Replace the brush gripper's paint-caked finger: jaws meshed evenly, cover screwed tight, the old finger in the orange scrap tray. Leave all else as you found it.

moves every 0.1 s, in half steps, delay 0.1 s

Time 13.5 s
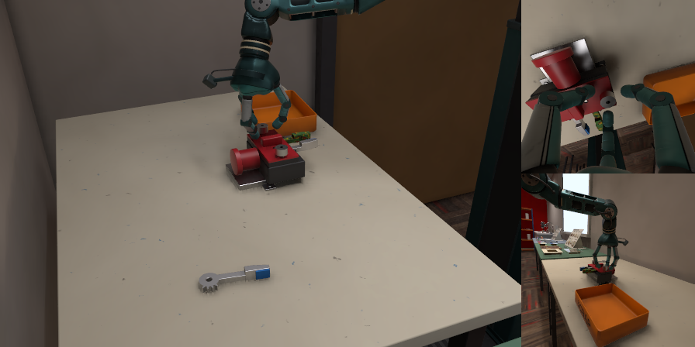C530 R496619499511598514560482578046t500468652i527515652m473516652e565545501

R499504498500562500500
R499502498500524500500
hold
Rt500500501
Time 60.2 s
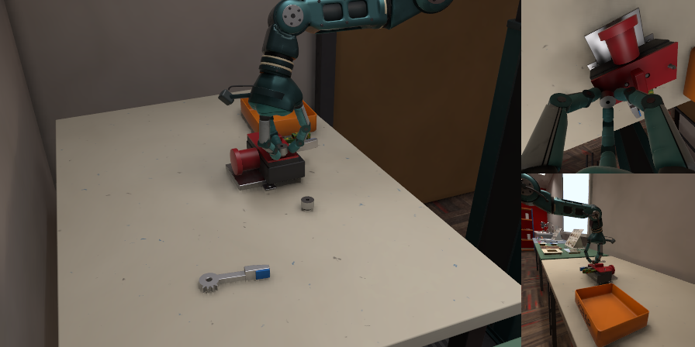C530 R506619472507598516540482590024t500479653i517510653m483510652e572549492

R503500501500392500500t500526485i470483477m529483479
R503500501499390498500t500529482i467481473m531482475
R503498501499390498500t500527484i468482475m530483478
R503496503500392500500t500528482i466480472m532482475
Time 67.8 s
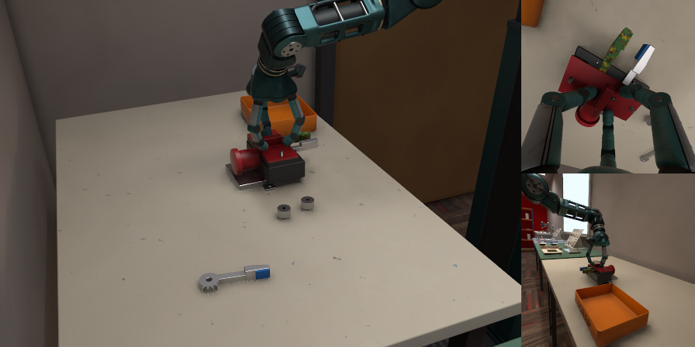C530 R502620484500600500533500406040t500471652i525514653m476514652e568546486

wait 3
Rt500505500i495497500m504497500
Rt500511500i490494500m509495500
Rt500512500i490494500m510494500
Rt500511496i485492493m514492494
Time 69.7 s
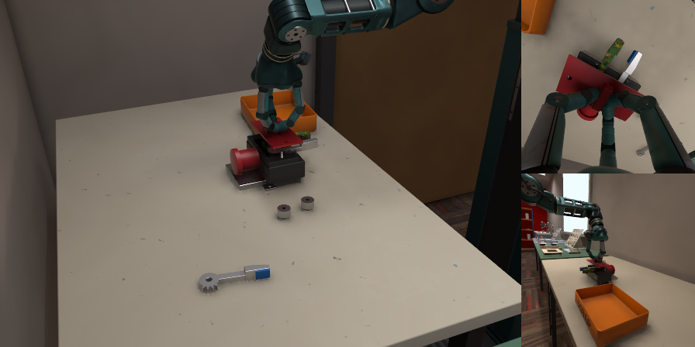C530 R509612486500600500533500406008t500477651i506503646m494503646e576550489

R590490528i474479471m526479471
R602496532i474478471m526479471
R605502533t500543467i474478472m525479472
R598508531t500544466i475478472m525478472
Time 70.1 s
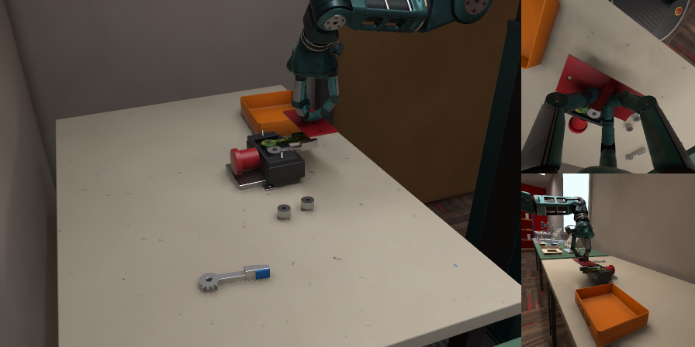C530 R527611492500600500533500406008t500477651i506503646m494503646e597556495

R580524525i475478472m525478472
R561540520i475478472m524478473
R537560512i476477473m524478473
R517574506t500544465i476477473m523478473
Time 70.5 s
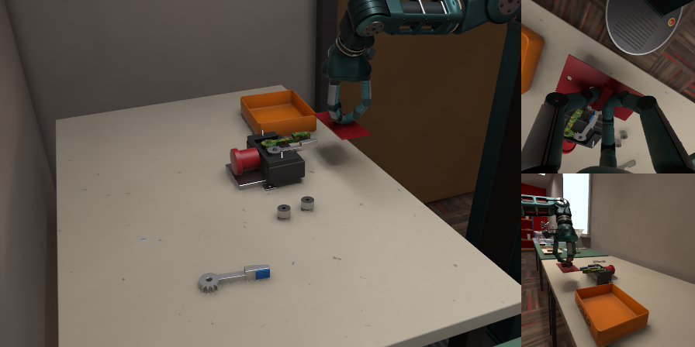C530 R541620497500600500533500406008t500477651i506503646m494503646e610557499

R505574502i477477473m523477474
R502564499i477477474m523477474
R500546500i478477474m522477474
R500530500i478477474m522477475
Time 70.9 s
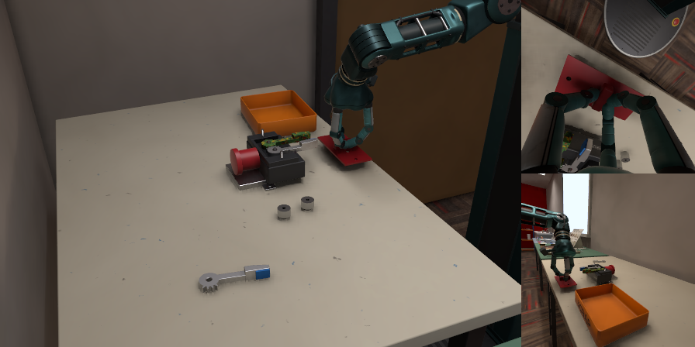C530 R542634497500600500533500406008t500477650i506503646m494503646e608557499

R500516500t500544465i478476475m521477475
R500510500i479476475m521476476
Ri479476476m520476476
Ri480476476m520476476
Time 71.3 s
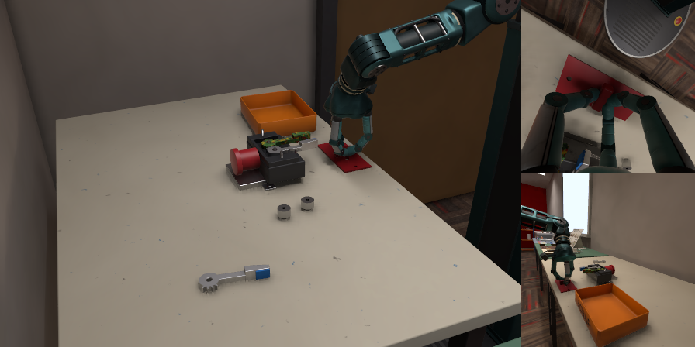C530 R542636497500600499533499406008t500477650i506503646m494503646e607557499

Rt500544464i480476477m519476477
Ri480476477m519476477
Rt500536476i482483483m518483483
Rt500514494i494493496m506493496
Rt500499500i501500500m499500500
R500500500t500499500
R500498500t500498500i501501500m499501500
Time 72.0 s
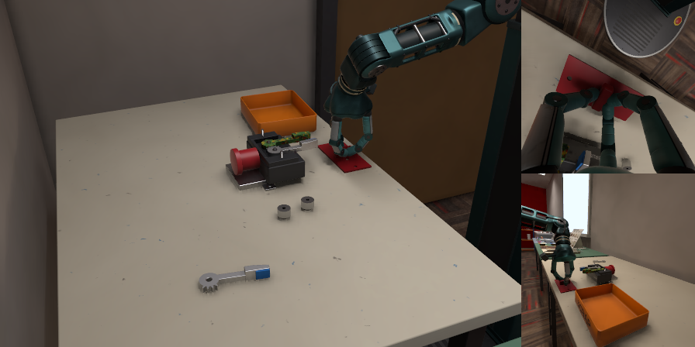C530 R542636497500600499533499406011t500475651i507504647m493504646e607557499

R500488500i502501500m498501500
R500472500t500499500
R500446500500502500500t500499499
R497426499500504500500t500499500i503502501m497502501
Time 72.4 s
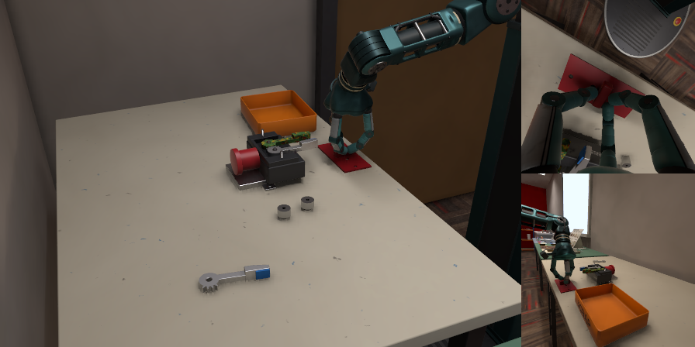C530 R542632497500600500533500406015t500473651i509505647m491505646e609557499

R487418499500506500500t500499501i510506504m490506504
R469426497500508500500i512507504m488507504
R438452496500510500500t500501501i511506504m489506504
R414480494501510497500i507504503m493504503
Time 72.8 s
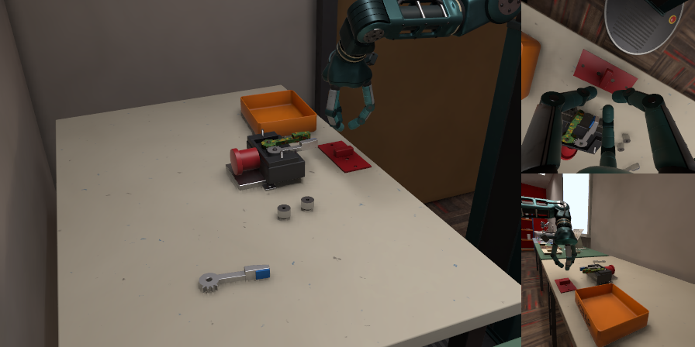C530 R537616496499600500528500404030t500472652i518510650m482510650e604557498

R407498492501510497500
R414504492500510500500i502501501m498501501
R443508496500508500500t500499500
R472510500501506502500i501501500m499501500
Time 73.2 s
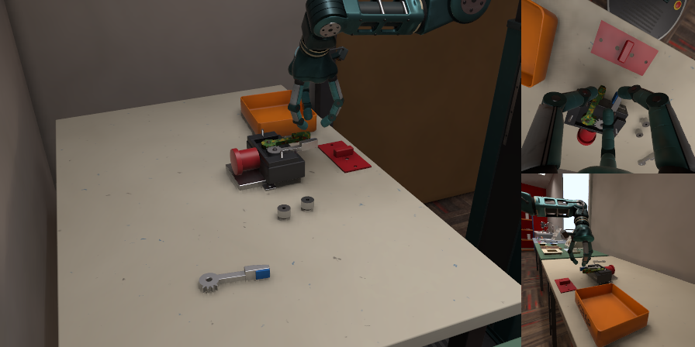C530 R519616495500600500521500402037t500473652i523513653m477513652e586553493

R491506499
hold
hold
hold
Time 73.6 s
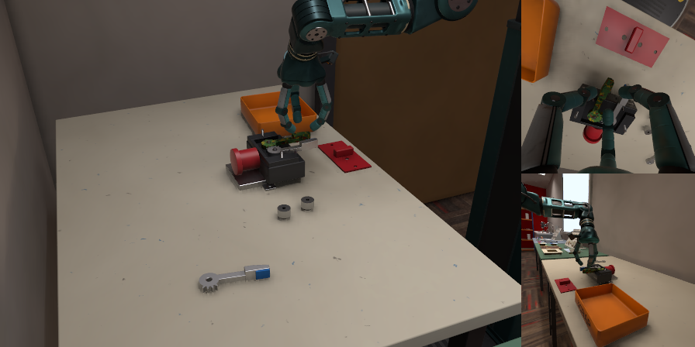C530 R517617495500600500519500402039t500472652i524514653m476514652e584553493

R500506500t500502500i498499500m502499500
R500510500t500504499i494496498m505497498
R502516499t500515494i480488490m520489491
R502522499t500503499i495497498m504498498
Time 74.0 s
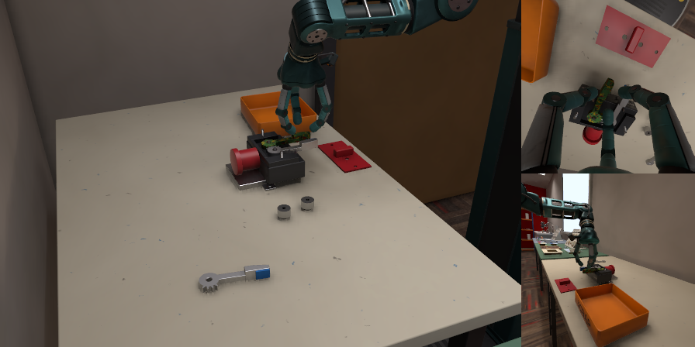C530 R517618495500600500519500402032t500475651i520512652m479512651e584553493

R500526500t500511496i486492493m514492493
R500524500t500492504i511507505m490506505
R498518501
R500512500t500490504m488507506
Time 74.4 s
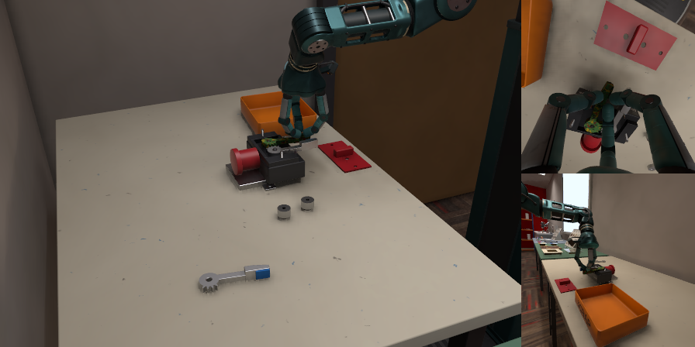C530 R517623495500600500519500402017t500480650i513507649m487508649e583553493

R500506500t500497501
Ri502501501
hold
hold
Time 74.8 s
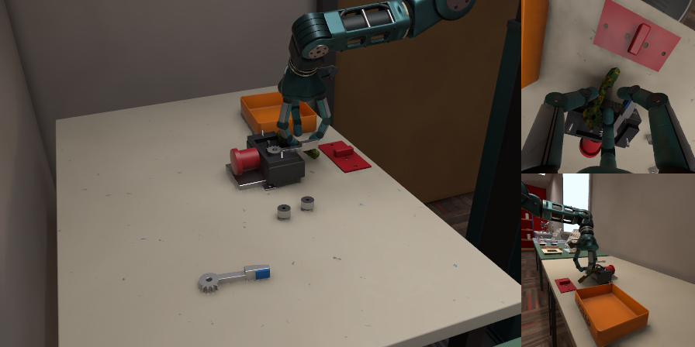C530 R517624495500600500519500402035t500474652i522513652m478513653e583553493

Rt500506500i496498500m505497500
Rt500510500i491495500
Rt500505500i496497500m505497500
Rt500505500i495497500m505497500
Rt500505498i494497497m507496497
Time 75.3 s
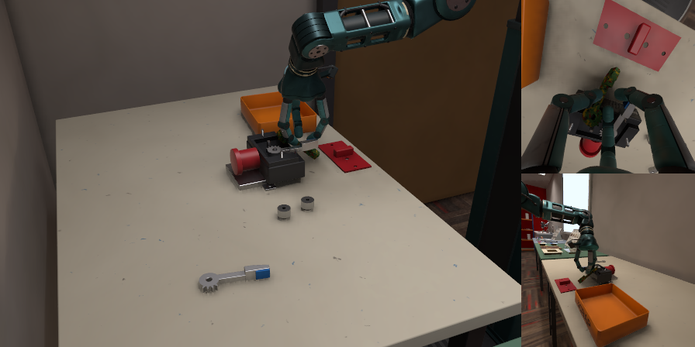C530 R517624495500600500519500402022t500482652i516509653m483510653e583553493

Rt500518491i478487486m522487486
Rt500504498i495497497m506497497
R500498500t500512494i485491490m516491490
R500494500t500493504i507504505m493504505
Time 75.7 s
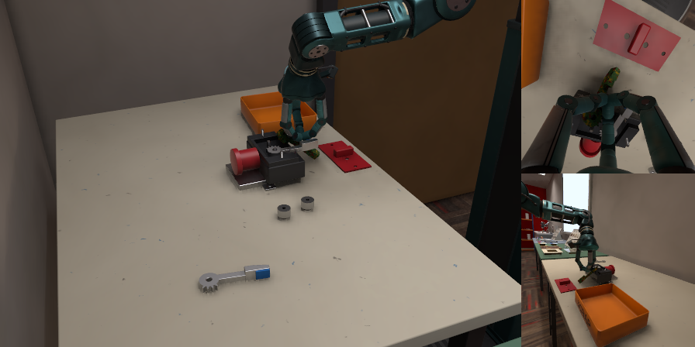C530 R517624495500600500519500402000t500491649i507504648m493504648e583553493

R500490500t500503499i495497498m506497498
R500480500t500494503i507504504m493504504
R501470502499502498500i505503503
R500450511499506498500
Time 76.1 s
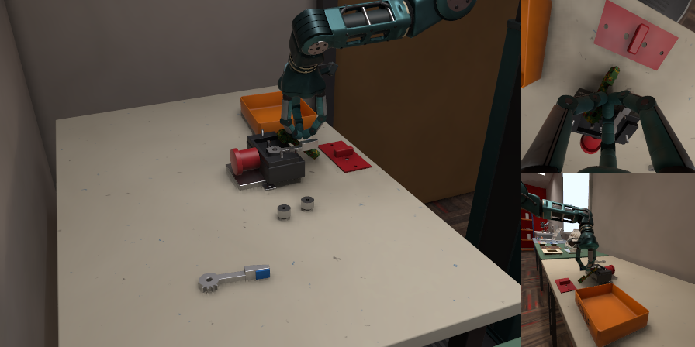C530 R517621495500600500519500402005t500489651i509505650m491505650e584553493

R498438524500512500500
R497450559500518500500
R492470593500520500500
R489486618500522500500
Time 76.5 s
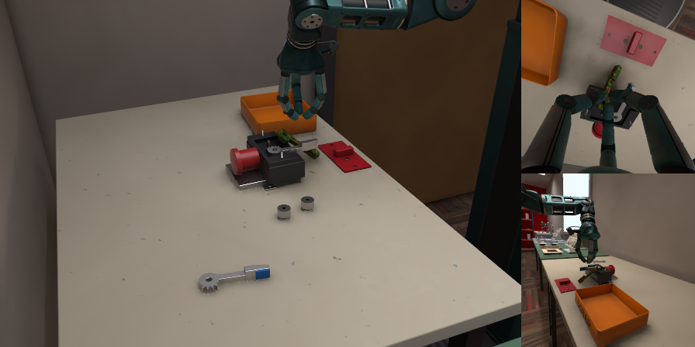C530 R516611503500600500509500400013t500485652i513507652m487508652e583553496

R489496628500522500500
R490500632502522499500
R491502628502522499500
R491510612502522499500
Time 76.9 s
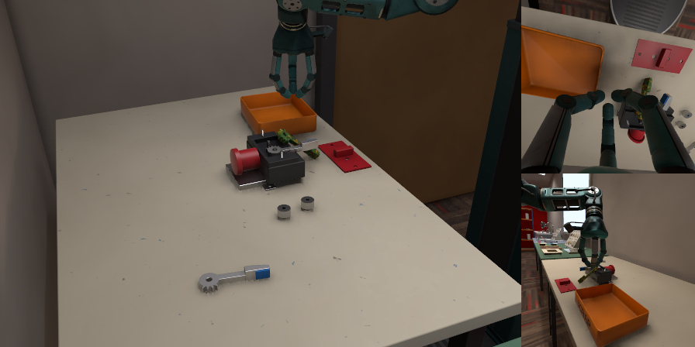C530 R514610530500600499493499400013t500485652i513507652m487508652e577551505

R493524588502522499500
R496542551503522501500
R497554520503520501500
R500548504503516501500
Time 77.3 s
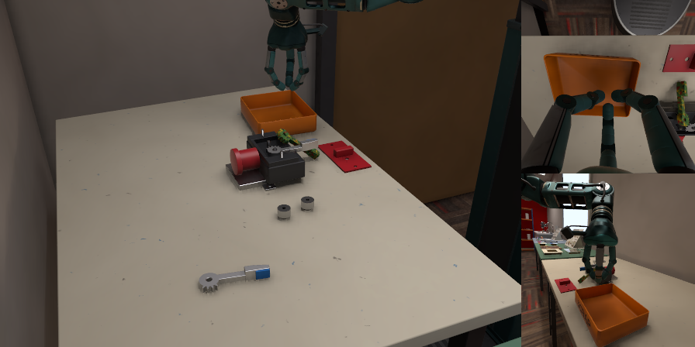C530 R513616546500600499477499403013t500485652i513507652m487508652e570547510

R500532500500510500500
R499516498500504500500
hold
hold
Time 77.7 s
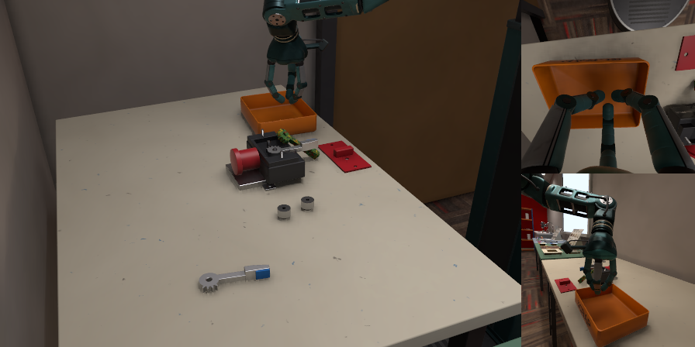C530 R513622546500600500471500404013t500485652i513507652m487508652e568546511

hold
R507500485501498504500t500496500i503502500m497501500
R511500466502494510500t500491500i508505500m493504500
R520500439501488519500t500490500i509505500m492505500
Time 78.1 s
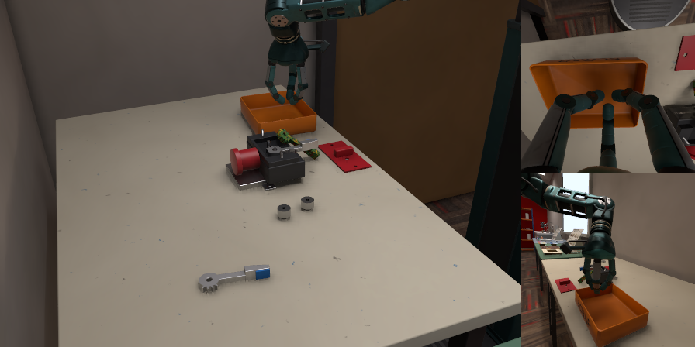C530 R513622543497600500473500404020t500482652i515509652m485509652e572548509

R527498419501484525500
R535498406501482530500
R533498402499482530500
R533498400499482530500
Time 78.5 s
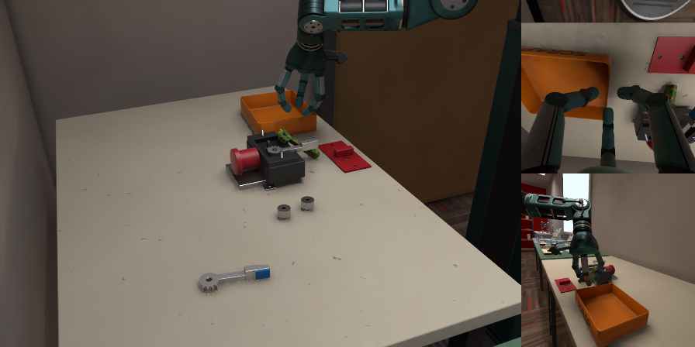C530 R519622524477597499486496401034t500475652i522513652m478512652e595556500

R531500402497482531500
R530502405494482530500
R526504411494482528500
R515512428495486521500
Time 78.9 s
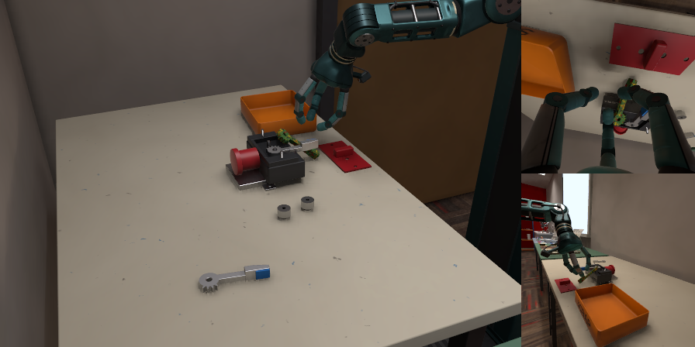C530 R525621504457590493500492400034t500475652i522513652m478513652e614556500

R502520450497490514500
R494524472497494508500
R492520490
R493510498
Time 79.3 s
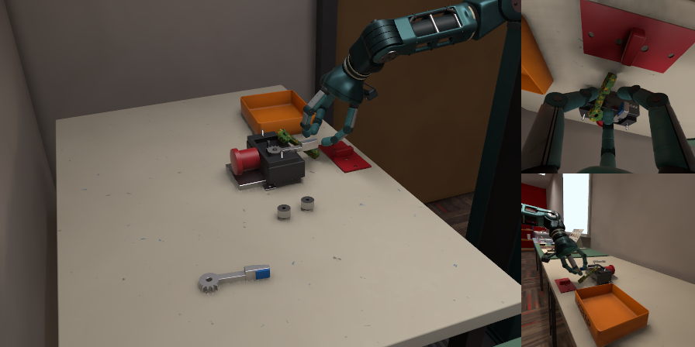C530 R525625497451587489505491401034t500475652i522513652m478513652e616556501

hold
hold
R500504500
R496510500
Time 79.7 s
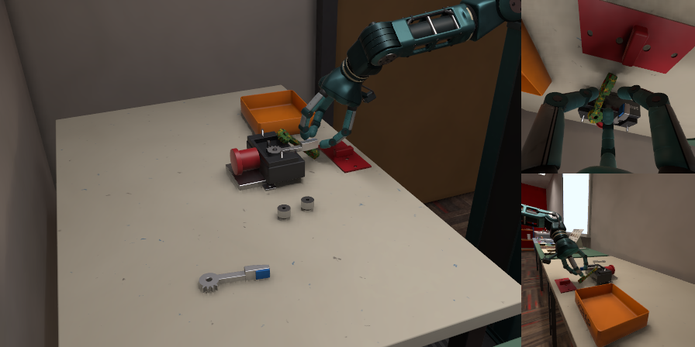C530 R525626497452587489505490401034t500475652i522513652m478513652e615556501

R490516497
R489520498
R489522498
R489520498
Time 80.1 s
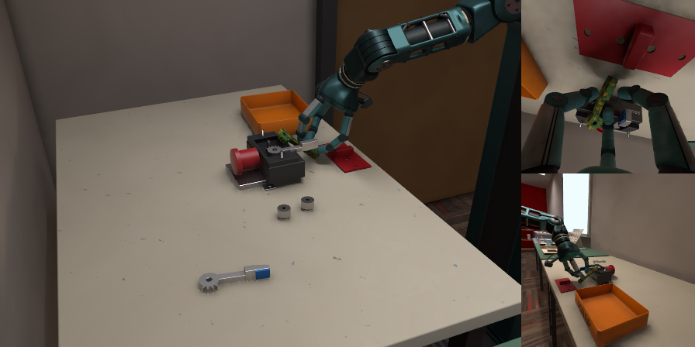C530 R522630497452587489505490401034t500475652i522513652m478513652e612557500

R490516497502500499500
R493510498
R497506499
hold
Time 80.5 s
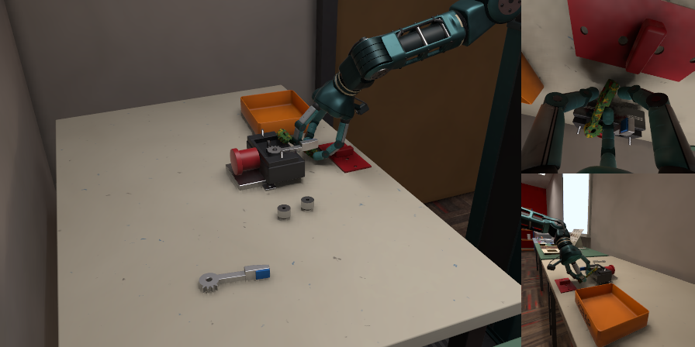C530 R521633496452587490505491401034t500475652i522513652m478513652e609557499

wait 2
Rt500505500i495497500m504497500
Rt500510500i491495500m509495500
Rt500510496i486492494m514492494
Rt500525486i469482478m532482478
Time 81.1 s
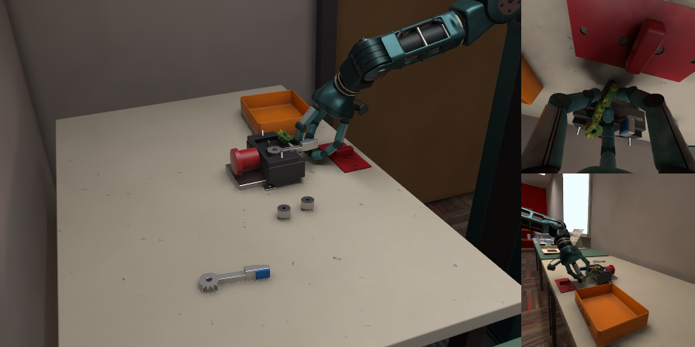C530 R521633496452587490505491401020t500481652i516509652m485509652e609557499

Rt500537472i458476457m541476458
Rt500542467i461477458m536479461
Rt500543465i466480462m532481467
R500498500t500539471i470483470m527483476
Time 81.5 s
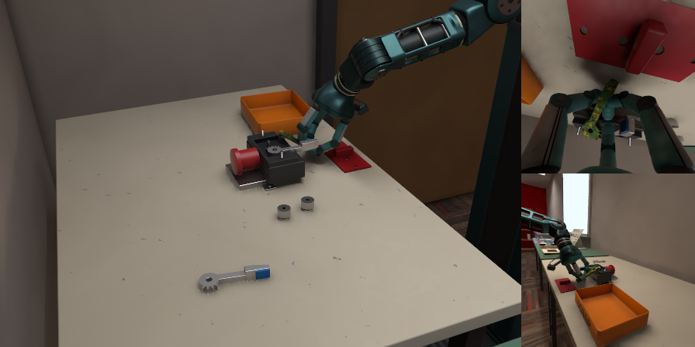C530 R521633496452587490505491401004t500481651i505503645m494503645e609557499

R503494501t500535477i475485478m521486484
R504490500t500533479i477486480m519487487
R507484502i477485480m519487487
R510480503i477484478m519487486
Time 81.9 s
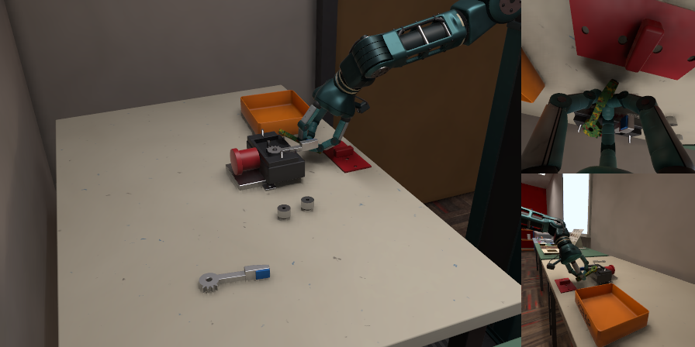C530 R522631496452587490505491401005t500481651i505503645m494504646e611557500

R510482503i477484478m518486486
R504486500t501534478i477483477m518486487
R502494499i477483477m517486487
Rt501534478i477482477m517486488
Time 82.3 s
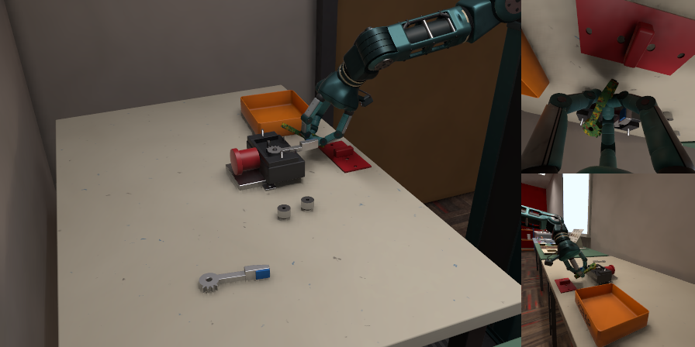C530 R523628497452587490505491401005t500481651i505503645m494504646e613557500

Rt501534478i477482476m516486488
Rt501534477i477481475m516486488
R501498502t501534477i477481475m515486489
R503490503t501534477i477481475m515486489
R505482509499500498500t501535477i477480474m514486490
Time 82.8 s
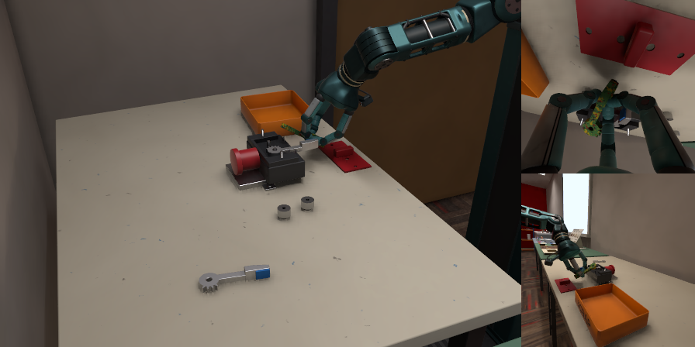C530 R523628497452587490505491401005t500481651i505503645m494504647e614556500

R505470519500500496500t501535476i477480474m513486490
R502460533502502493500t501535476i477480474m513486491
R490460559503504486500t501535475i477480473m512486491
R477466581504506477500t501536475i477479473m512486492
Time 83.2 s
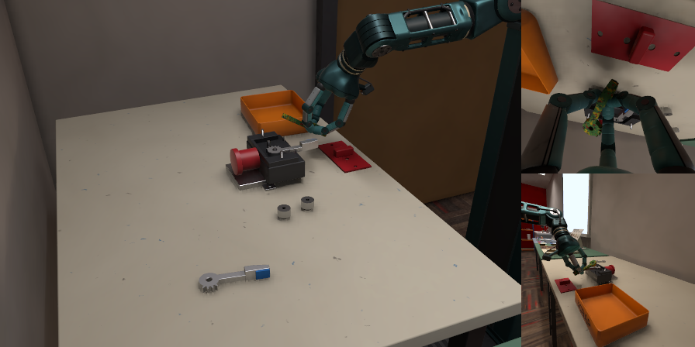C530 R524621502456589491504492400005t500481651i505503645m493504647e614556499

R470476595505506473500t501537473i475478470m514485490
R469490598506506470500t501541468i472477464m518483485
R467504600506508470500t501544464i469476458m523480480
R469512598506508470500t501545461i468476455m524479478
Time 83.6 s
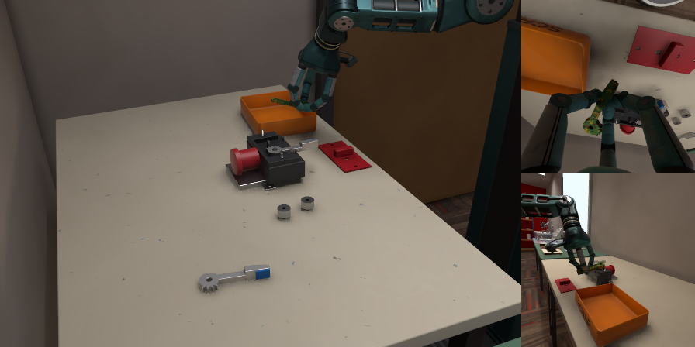C530 R518617522474596495498494400005t500481651i504502645m493504647e596556501

R470516595506506470500t501545461i469476454m524480479
R470516590506506470500t501543464i469476454m523480480
R478512571504506477500t501542466i469475454m522480481
R485506546503504486500t501542466i469475454m522480481
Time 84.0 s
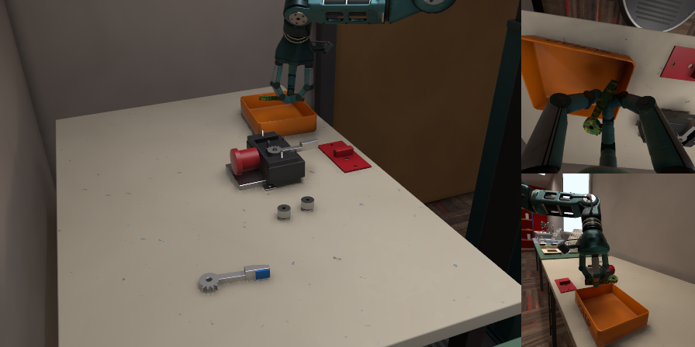C530 R512621542495600499493498400005t500481651i504502645m493504647e574549509

R493502522503502492500t501542466i469475454m522480481
Rt501542465i469475453m522480481
Rt501542465i469475453m522480481
Rt501542466i469475453m522480481
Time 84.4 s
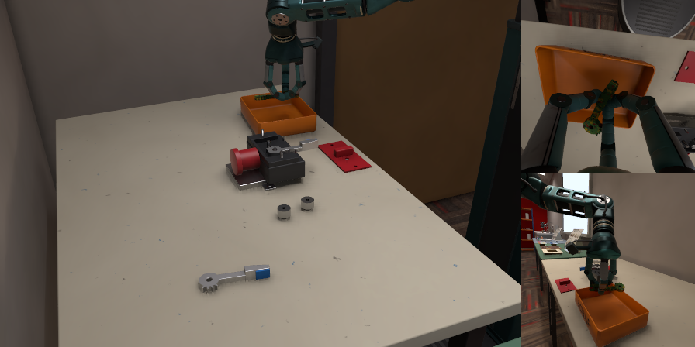C530 R511621546500600500491500400005t500481651i504502645m493504647e570547510

R500500500t501542466i469475453m522480481
Rt501542465i469475453m522480481
Rt501542465i469475453m522480481
R498500501t501542465i469475453m522480481
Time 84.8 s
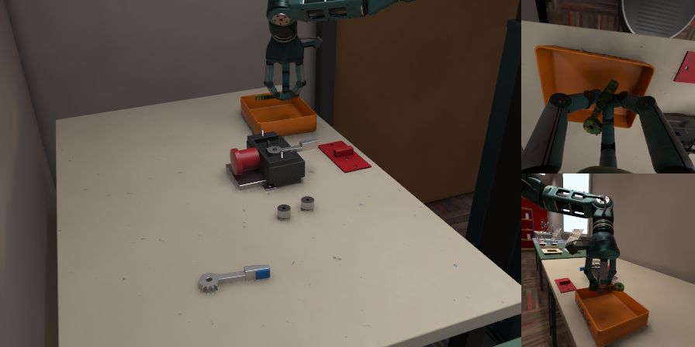C530 R511622546500600500491500400005t500481651i504502645m493504647e571547510

Rt501542466i469475453m522480481
R500500500t501542466i469475453m522480481
Rt501542465i469475453m522480481
Rt501543465i469475453m522480481
R500506500t501542465i469475453m522480481
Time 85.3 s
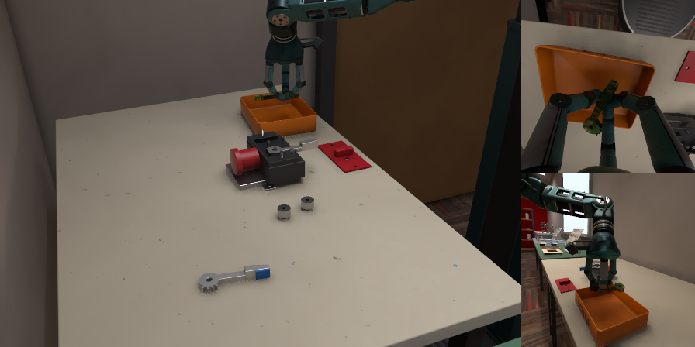C530 R511622546500600500491500400005t500481651i504502645m493504647e570547510

R500516500t501542465i469475453m522480481
R500530500t501542465i469475453m522480481
R500546500t501542465i469475453m522480481
R500554500t501542465i469475453m522480481
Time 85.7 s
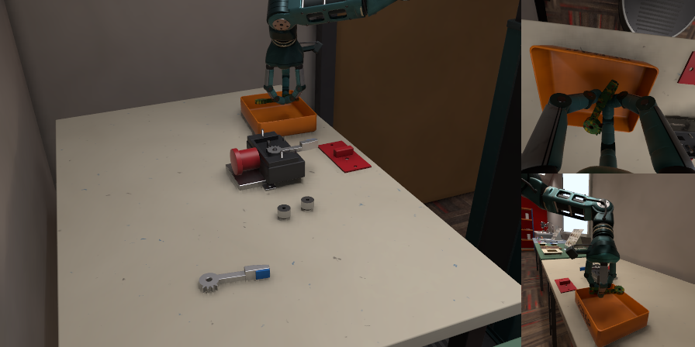C530 R511626546500600500491500400005t500481651i504502645m493504647e568546511

R500548500t501542465i469475453m521480481
R500532500t502542465i468475453m521480481
R499518498t502542465i468475453m521480481
R500508500t502542465i468475453m521480481
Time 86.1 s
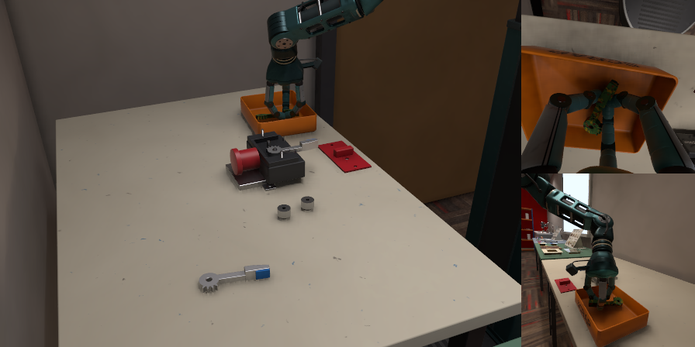C530 R511636546500600500491500400005t500481651i504502645m493504647e562542513

R500502500t502542465i468475453m521480482
Rt502542465i468475453m521480482
Rt502542465i468475453m521480482
Rt502542465i468475453m521480482
Rt502542465i468475453m521480482
Rt502542465i468475453m521480482
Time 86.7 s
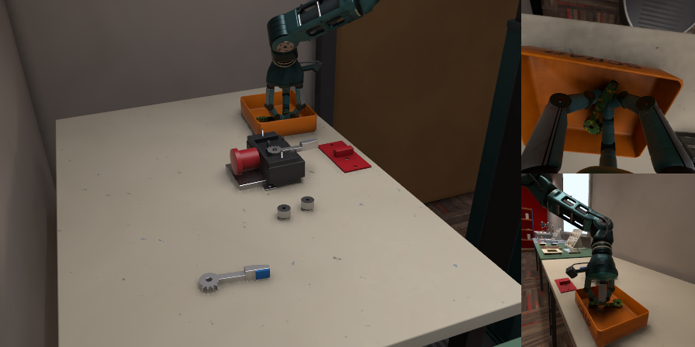C530 R511636546500600500491500400005t500481651i504502645m493504647e562542513

Rt502542465i468475453m521480482
R502498499t502542465i468475453m521480482
Rt502542465i468475453m521480482
Rt502543465i468475453m521480482
Rt502543465i468475453m521480482
Rt501535476i472481466m517484487
Rt501513494i489491491m506494497
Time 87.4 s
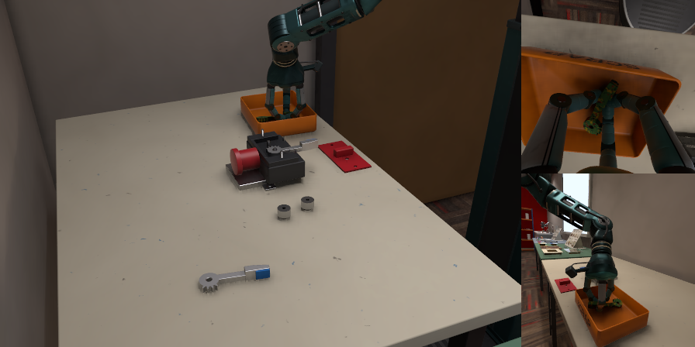C530 R511636546500600500491500400005t500481651i504502645m493504647e563542513

Rt500499500i500500501m500500501
Rt500499500i501500500m499500500
R499498498t500499499i501501500m499501499
R500490500t500500499i502501499m499501499
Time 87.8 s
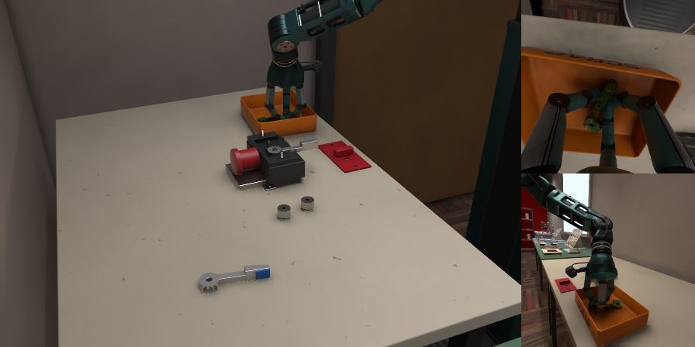C530 R511636546500600500491500400010t500477652i506503646m491505648e563542513

R500480500t500496499i508504501m494504500
R500458500500494500500t500494500i514508505m489506503
R499434498500488500500t500493501i516509506m488507504
R499414492500478500500t500498501i511506505m491505503
